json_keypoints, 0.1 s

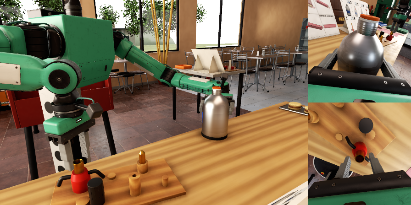R 423 -445 97, 0 0 -100, 2 -100 0, 48. L 700 -2 107, 1 -99 -15, -100 -1 0, 99. Camera 782 -759 370, -39 87 -29, 92 40 -4
{"right": {"points": [423.1, -444.9, 217.2, 422.2, -410.7, 97.3, 423.5, -478.4, 97.1]}, "left": {"points": [699.2, 116.8, 124.6, 640.4, -2.3, 106.9, 759.4, -1.5, 106.4]}}

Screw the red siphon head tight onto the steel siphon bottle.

{"right": {"points": [423.3, -444.1, 199.1, 422.0, -410.7, 79.0, 423.3, -478.4, 79.2]}, "left": {"points": [699.3, 116.4, 124.6, 645.4, -2.6, 107.0, 754.5, -1.9, 106.4]}}
